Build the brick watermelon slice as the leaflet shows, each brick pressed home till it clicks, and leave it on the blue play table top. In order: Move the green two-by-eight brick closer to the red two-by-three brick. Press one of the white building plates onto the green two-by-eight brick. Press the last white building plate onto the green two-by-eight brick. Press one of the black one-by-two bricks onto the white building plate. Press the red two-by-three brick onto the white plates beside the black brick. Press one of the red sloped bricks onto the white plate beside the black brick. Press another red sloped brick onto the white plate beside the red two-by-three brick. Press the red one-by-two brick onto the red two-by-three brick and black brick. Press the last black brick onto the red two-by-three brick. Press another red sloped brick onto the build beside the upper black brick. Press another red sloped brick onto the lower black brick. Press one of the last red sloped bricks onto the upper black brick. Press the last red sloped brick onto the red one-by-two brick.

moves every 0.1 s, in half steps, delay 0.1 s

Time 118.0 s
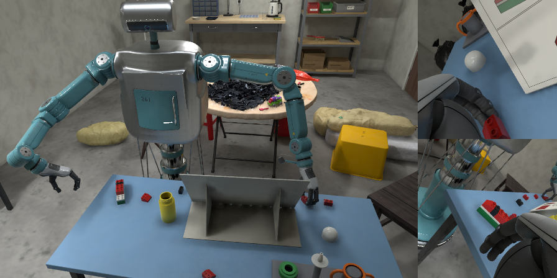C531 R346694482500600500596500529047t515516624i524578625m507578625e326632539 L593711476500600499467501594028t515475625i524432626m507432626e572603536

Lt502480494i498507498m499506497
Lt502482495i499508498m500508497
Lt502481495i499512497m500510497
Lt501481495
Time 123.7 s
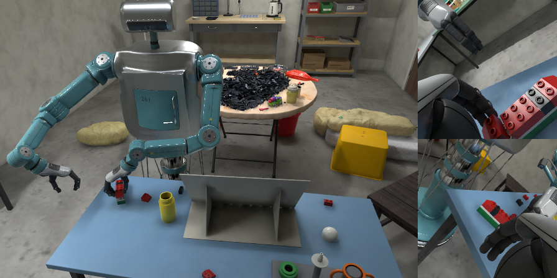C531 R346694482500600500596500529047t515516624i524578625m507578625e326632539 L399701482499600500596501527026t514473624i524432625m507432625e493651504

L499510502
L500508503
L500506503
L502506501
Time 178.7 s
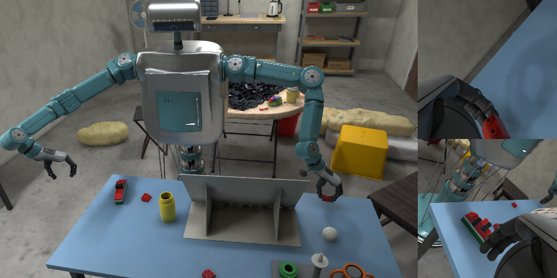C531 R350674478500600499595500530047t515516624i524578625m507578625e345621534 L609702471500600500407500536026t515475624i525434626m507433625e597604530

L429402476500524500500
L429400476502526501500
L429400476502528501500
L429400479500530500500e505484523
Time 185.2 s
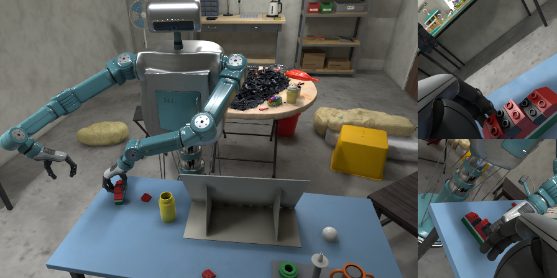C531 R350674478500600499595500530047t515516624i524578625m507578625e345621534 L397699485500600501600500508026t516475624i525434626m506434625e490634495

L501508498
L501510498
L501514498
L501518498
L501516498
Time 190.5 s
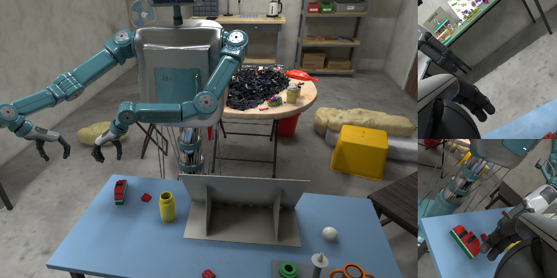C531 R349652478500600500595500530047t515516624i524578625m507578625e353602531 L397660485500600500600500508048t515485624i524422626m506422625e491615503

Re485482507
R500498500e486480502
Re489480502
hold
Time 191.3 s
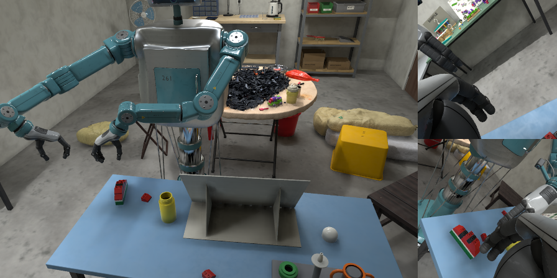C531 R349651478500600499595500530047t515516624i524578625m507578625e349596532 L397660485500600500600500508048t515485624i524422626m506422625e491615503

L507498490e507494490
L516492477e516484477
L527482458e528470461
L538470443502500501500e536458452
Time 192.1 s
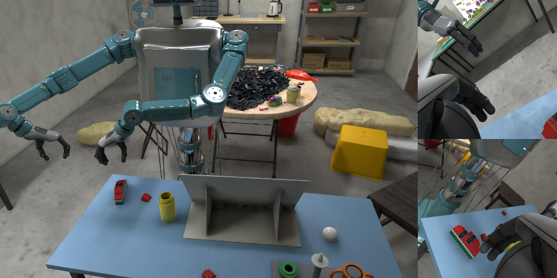C531 R349651478500600499595500530047t515516624i524578625m507578625e349596532 L408653470499600500600501508048t515485624i524422626m506422625e501603490

L524482466
L514490480
Re497490498 L506496492
Re492480497
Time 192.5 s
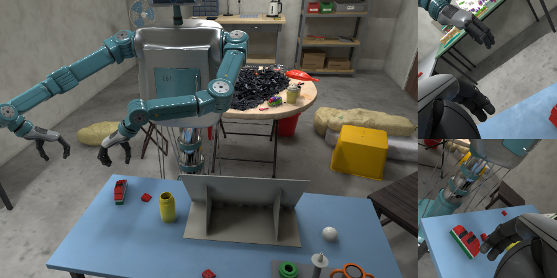C531 R349651478500600499595500530047t515516624i524578625m507578625e349596532 L414649462499600500600501508048t515485624i524422626m506422625e505599487

Re491476499
Re492480497
Re493478495
Re495478497
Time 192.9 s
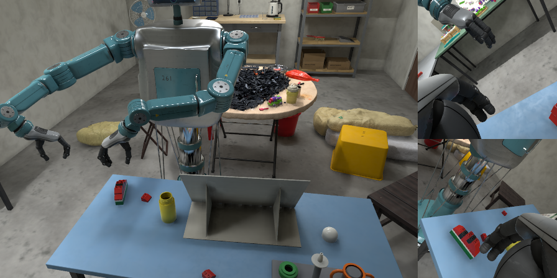C531 R349651478500600500595500530047t515516624i524578625m507578625e347592532 L414648462499600500600501508048t515485624i524422626m506422625e505599487

Re496478495
R500500500e497478498
R503500500e496478495
R516504502500502500500e493486507
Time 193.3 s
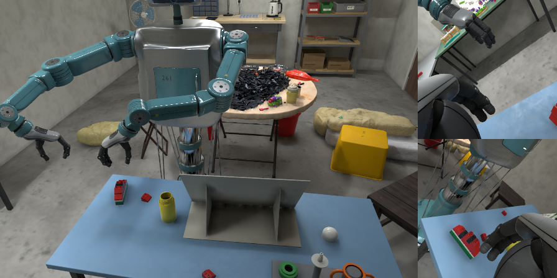C531 R349651478500600499595500530047t515516624i524578625m507578625e347587531 L414648462499600500600501508048t515485624i524422626m506422625e505599487

R534508504500508500500e486496517
R566518510500516500500e477502533
R597528515500524500500e474504540
R618534517500532500500
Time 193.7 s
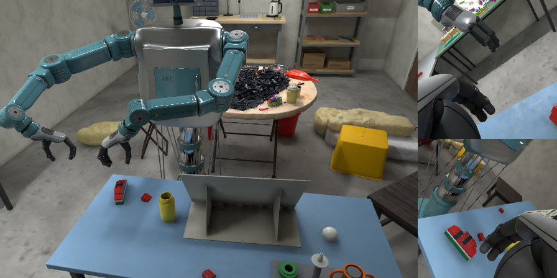C531 R357653479499600500597501524047t515516624i524578625m507578625e344585535 L414648462499600500600501508048t515485624i524422626m506422625e505599487

R624534515500536497500
R626534513500540497500
R626536513498544499500e498508506
R626538513498546499500e505506493
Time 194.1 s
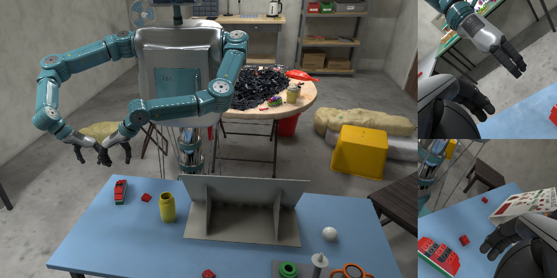C531 R383661482499600500600501499047t515516624i524578625m507578625e340587542 L414648462499600501600501508048t515485624i524422626m506422625e505599487

R621538512498546499500e513506478
R608534513498542499500e518506471
R595526511498536499500
R590522512500534497500
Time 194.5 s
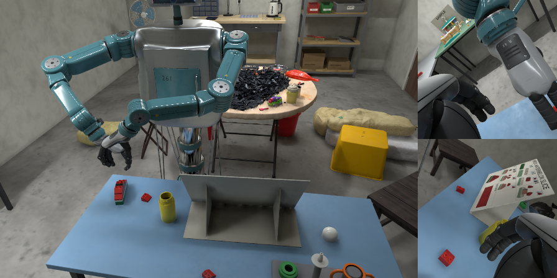C531 R408669485498600500594502466047t515516624i524578625m507578625e343588538 L414648462499600500600501508048t515485624i524422626m506422625e505599487

R588524514500534497500
R590528515498536499500
R595530511498538499500
R608532513498544499500
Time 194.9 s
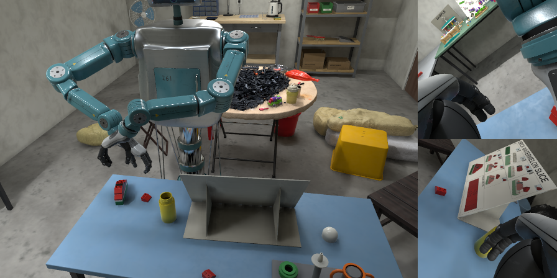C531 R427675488499600501583501444047t515516624i524578625m507578625e349597532 L414648462499600500600501508048t515485624i524422626m506422625e505599487

R620536514499548502500
R624536512497548500500
R624536512498546499500e626594496
R623536516500544500500e636580501
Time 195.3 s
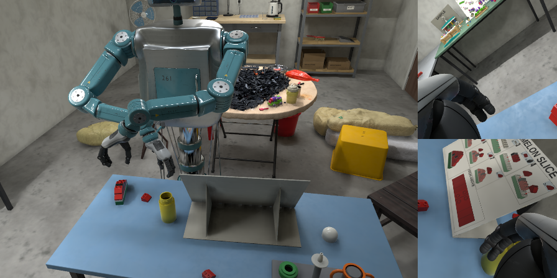C531 R452682491500600501560501420047t515516624i524578625m507578625e368620531 L414648462499600500600501508048t515485624i524422626m506422625e505599487

R624538519499542502500e645566510
R622538518499538502500e649550518
R616538516499534502500e643532523
R600536515499528502500e626518526
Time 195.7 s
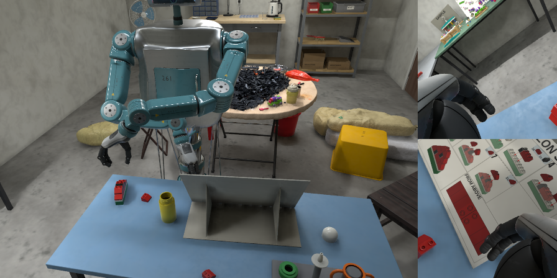C531 R479690495500600501533501406047t515516624i524578625m507578625e398634532 L414648462499600500600501508048t515485624i524422626m506422625e505599487

R575532512499518502500e597506522
R543528506499508502500
R518520503
R506510502
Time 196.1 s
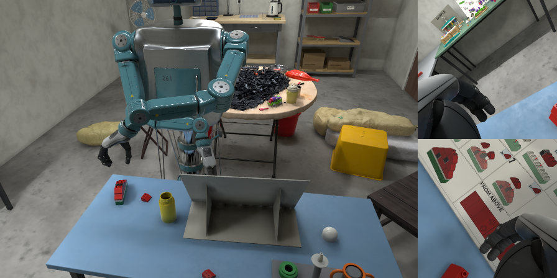C531 R495696497499600500520500402047t515516624i524578625m507578625e419636537 L414648462499600500600501508048t515485624i524422626m506422625e505599487

hold
hold
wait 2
R498502499
hold
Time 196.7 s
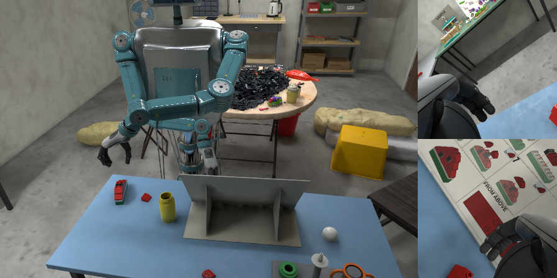C531 R496698497500600500520500402047t515516624i524578625m507578625e420636537 L414648462499600500600501508048t515485624i524422626m506422625e505599487

hold
R497500500
hold
R500500500
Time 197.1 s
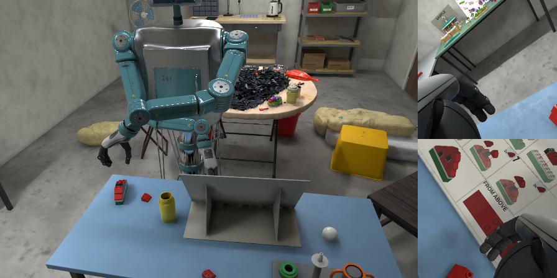C531 R496698497500600500520500402047t515516624i524578625m507578625e420636537 L414648462499600500600501508048t515485624i524422626m506422625e505599487

L500496500
L500486500
L500470500
L500450500
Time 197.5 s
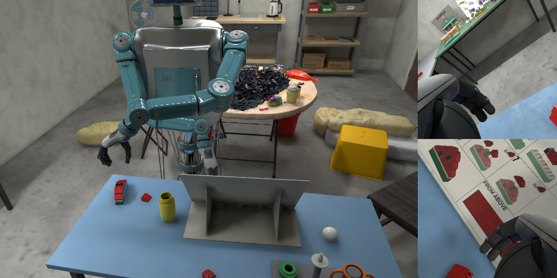C531 R496698497500600500520500402047t515516624i524578625m507578625e420636537 L414647462499600500600501508048t515485624i524422626m506422625e505598486

L503438500
L500438500
L500452500
L499468502501500498500
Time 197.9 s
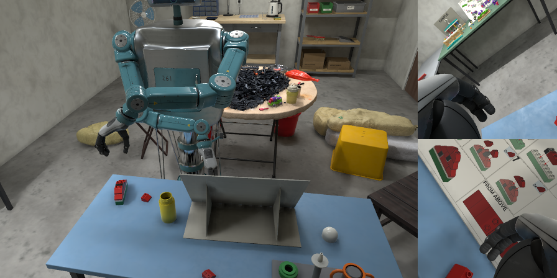C531 R496698497500600500520500402047t515516624i524578625m507578625e420636537 L414635462499600500600501508048t515485624i524422626m506422625e506593484

L500482500
hold
hold
hold
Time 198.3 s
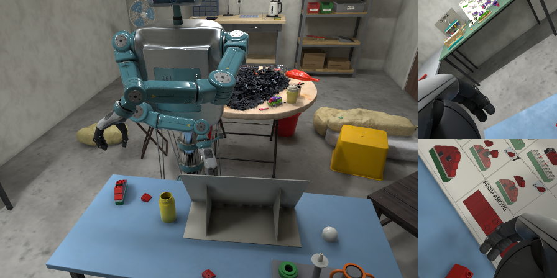C531 R496698497500600500520500402047t515516624i524578625m507578625e420636537 L414631462500600501600500508048t515485624i524422626m506422625e506590484

hold
hold
hold
L499502502
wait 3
Re499496492
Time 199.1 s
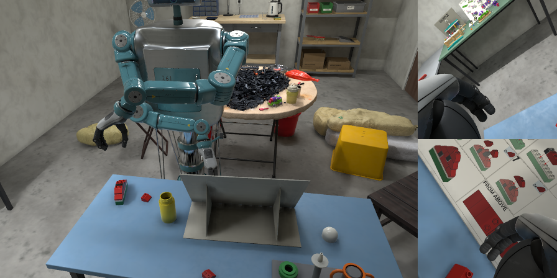C531 R496698497500600500520500402047t515516624i524578625m507578625e420636537 L414631462500600501600500508048t515485624i524422626m506422625e505591484

Re499484474
Re499474460
Re501468457
Re503466458
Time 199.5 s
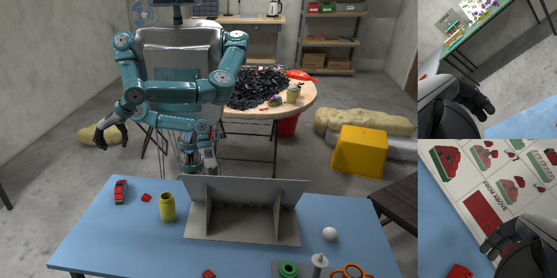C531 R496698497500600500520500402047t515516624i524578625m507578625e420633532 L414631462500600501600500508048t515485624i524422626m506422625e505591484

Re505474469
hold
hold
hold
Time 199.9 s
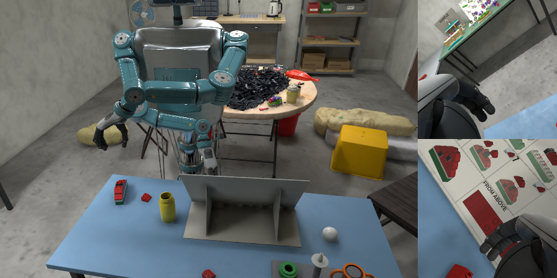C531 R496698497500600500520500402047t515516624i524578625m507578625e421629526 L414631462500600501600500508048t515485624i524422626m506422625e505591484

B500499501
B501499508
B502499518
L501500498 B503499530
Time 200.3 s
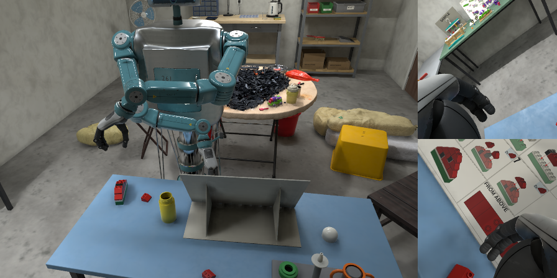C531 R497698497500600500521500402047t515516624i524578625m507578625e421628526 L415631461500600501600500510048t515485624i524422626m506422625e506591484

B505499541
B506498550
B507497558
B508497565
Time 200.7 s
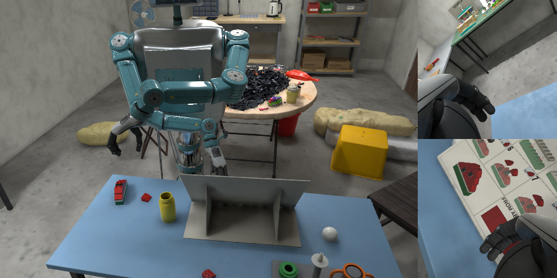C531 R506698500499600500534500406047t515516624i524578625m507578625e426629519 L430631453500600501597500523048t515485624i524422626m506422625e516591487

B508498570
B508498574
B509497576
B509497576
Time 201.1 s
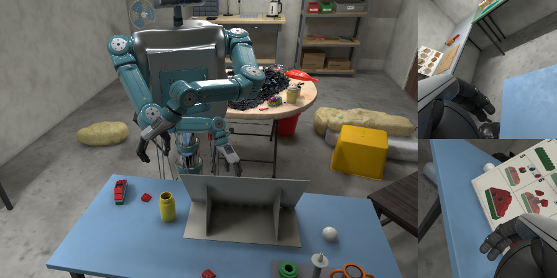C531 R520698507499600500554500416047t515516624i524578625m507578625e437629508 L457631444500600501590500544048t515485624i524422626m506422625e532591497

B509497574
B508497570
B508498565
B507498559
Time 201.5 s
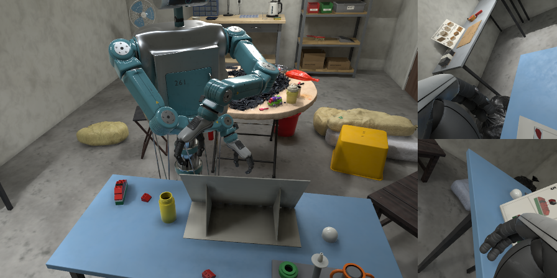C531 R532698517499600500572500430047t515516624i524578625m507578625e452629499 L484631441499600501578500563048t515485624i524422626m506422625e546591510

B506498551
B504498542
B503499531
B502499520
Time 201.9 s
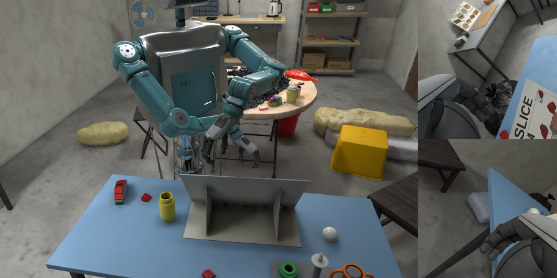C531 R539698525499600500581500442047t515516624i524578625m507578625e463629495 L503631443499600500567500574048t515485624i524422626m506422625e554591521

B501499509
hold
hold
hold
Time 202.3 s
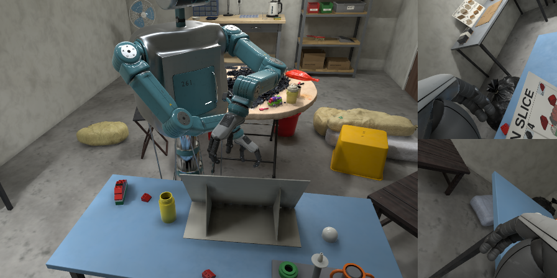C531 R540698526500600500583500444047t515516624i524578625m507578625e465629494 L506631444499600500565500576048t515485624i524422626m506422625e556591523

hold
R487500491500504500500e483512496
R469498481500512500500e463524493
R442496464500526500500e433540494
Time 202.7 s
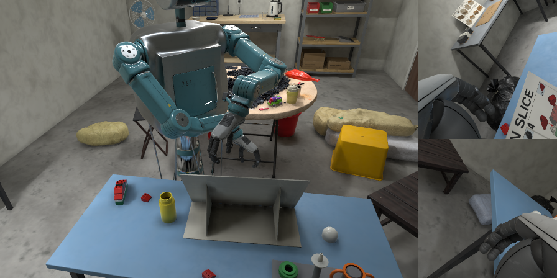C531 R538698525499600500581500442047t515516624i524578625m507578625e464629494 L506631444499600500565500576048t515485624i524422626m506422625e556591523

R422494447500540500500e414548497
R409496435500552500500e415542496
R404494432500560500500e425528491
R404494432499560502500e430518487
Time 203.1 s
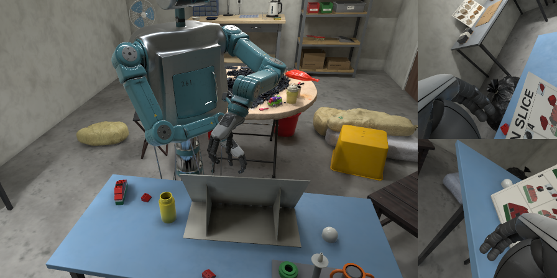C531 R521697513500600501559501419047t515516624i524578625m507578625e448638492 L506631444499600500565500576048t515485624i524422626m506422625e556591523

R405496433499556502500e433512487
R414500441499546502500e439508486
R430502453497534500500e448504487
R458510473497518500500
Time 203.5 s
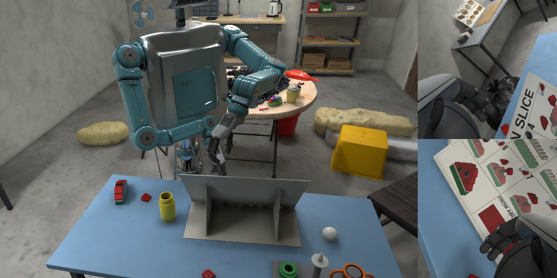C531 R502696500500600501525501403047t515516624i524578625m507578625e433641489 L506631444499600500565500576048t515485624i524422626m506422625e556591523

R481516489
R495512497
hold
hold
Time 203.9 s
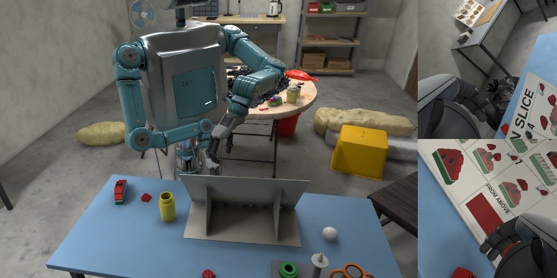C531 R498698497500600500521500402047t515516624i524578625m507578625e428641488 L506631444499600500565500576048t515485624i524422626m506422625e556591523

R500500500
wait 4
R502500501
hold
hold
hold
R496510499502502501500
R494524498
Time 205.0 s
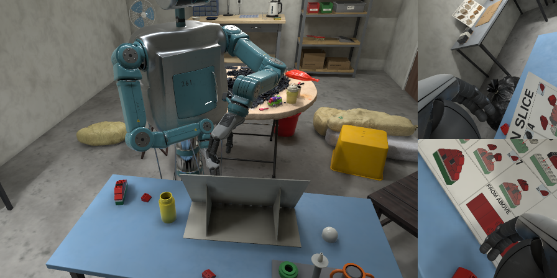C531 R498698497500600500521500402047t515516624i524578625m507578625e428641488 L506631444499600500565500576048t515485624i524422626m506422625e556591523

R492538497500502500500
R492546497501502498500
R496544499
R498536499
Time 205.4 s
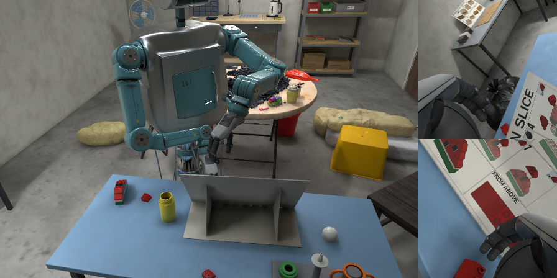C531 R496707497499600501519501402047t515516624i524578625m507578625e427642490 L506631444499600500565500576048t515485624i524422626m506422625e556591523

R500524500e506500502
R498514499
hold
hold
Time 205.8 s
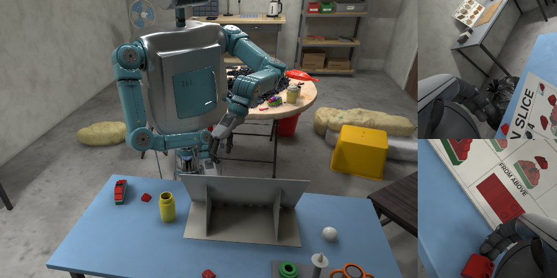C531 R496711497500600501519501402047t515516624i524578625m507578625e428643491 L506631444499600500565500576048t515485624i524422626m506422625e556591523

Rt500503500i500498500m499497500
Rt500509500i500492500m499492500
Rt500512500i500489500m500488500
Rt500511500i500489500m500488500
Rt500510500i500490500m500493500
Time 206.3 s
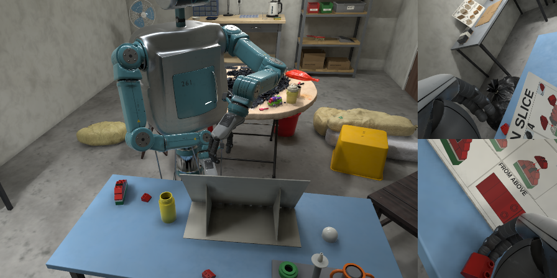C531 R496711497500600501519501402030t515524624i524569625m506569625e428643491 L506631444499600500565500576048t515485624i524422626m506422625e556591523

Rt500502499i500500499m500499499
Rt501510497i499497499m500496498
Rt502518494i498493497m500492496
Rt502520494i498491497m499491496
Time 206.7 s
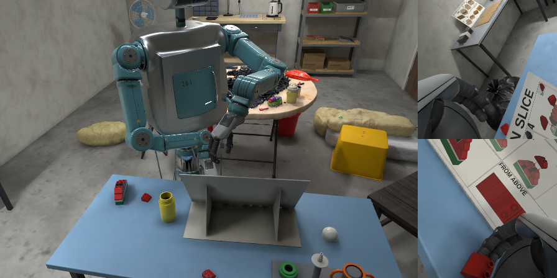C531 R496711497500600501519501402027t515525624i524568625m507568625e428643491 L506631444499600500565500576048t515485624i524422626m506422625e556591523

Rt501520494i499489497m499489496
hold
Ri499490498
hold
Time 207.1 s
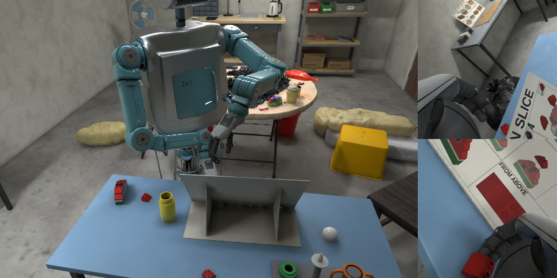C531 R496711497500600501519501402026t515526624i524567625m506567625e428643491 L506631444499600500565500576048t515485624i524422626m506422625e556591523

R500498500
R498484499
R492466494500498500500
R470446476500486500500
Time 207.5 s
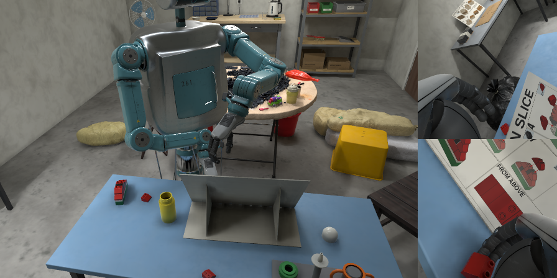C531 R496709497500600501519501402026t515526624i524568625m506567625e427642491 L506631444499600500565500576048t515485624i524422626m506422625e556591523

R446432459500474500500e429464427
R428426446499464502500e409444413
R418426442499458502500e394428415
R411432446500454500500e381410425
